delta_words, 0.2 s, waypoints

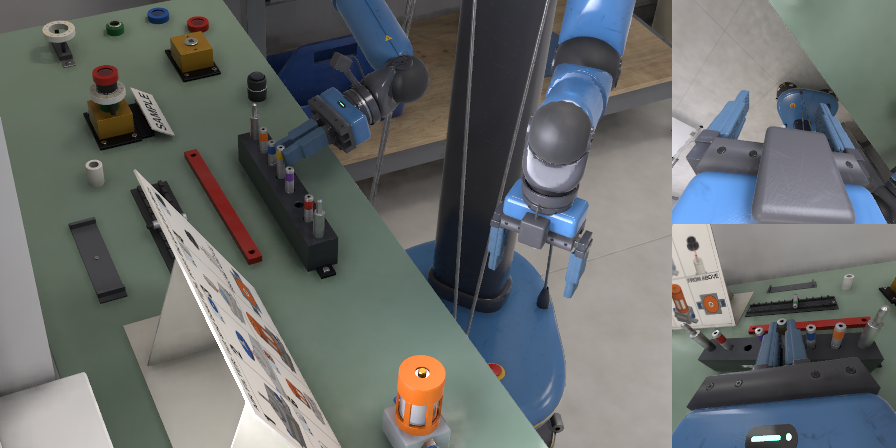R -50 1034 1359, -81 27 -52, -54 0 84, 11. L 282 998 1066, 0 100 0, -87 0 49, 94. Base. Camera 1980, 2 65 76, 100 -2 0

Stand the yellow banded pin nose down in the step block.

R down 5 tipaway 0 close 11 L right 0 B500500500
